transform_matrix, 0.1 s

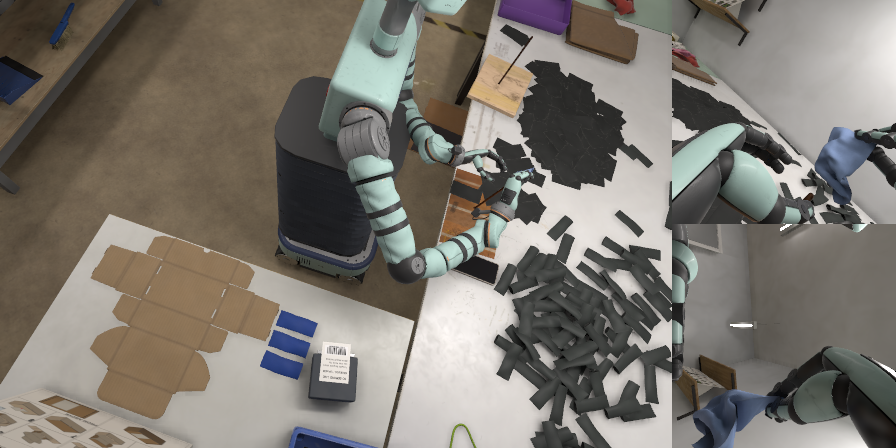R 509 -65 1034, 58 81 -12, -30 35 89, 0, tips 13 35 105, 19 44 106, 3 36 105. L 451 -32 961, 85 -51 -14, -52 -85 -3, 41, tips 12 -13 104, 18 -66 105, 4 -66 105. Base. Camera 89 -830 1992, -4 42 -91, 95 29 10
right matrix: -0.755 -0.304 0.581 0.509 0.479 0.348 0.806 -0.065 -0.447 0.887 -0.117 1.034; gripper: 0.000; thumb: 0.013 0.035 0.105; index: 0.019 0.044 0.106; middle: 0.003 0.036 0.105
left matrix: 0.102 -0.518 0.849 0.451 -0.101 -0.855 -0.509 -0.032 0.990 -0.034 -0.139 0.961; gripper: 0.041; thumb: 0.012 -0.013 0.104; index: 0.018 -0.066 0.105; middle: 0.004 -0.066 0.105
base: 0.000 0.000 0.000

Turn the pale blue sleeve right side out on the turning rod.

right matrix: -0.756 -0.305 0.579 0.505 0.478 0.348 0.807 -0.064 -0.447 0.887 -0.117 1.028; thumb: 0.014 0.048 0.101; index: 0.017 0.034 0.103; middle: 0.003 0.035 0.104
left matrix: 0.103 -0.518 0.849 0.451 -0.101 -0.855 -0.509 -0.031 0.989 -0.033 -0.141 0.947; gripper: 0.043; thumb: 0.012 -0.011 0.104; index: 0.018 -0.067 0.105; middle: 0.004 -0.067 0.105
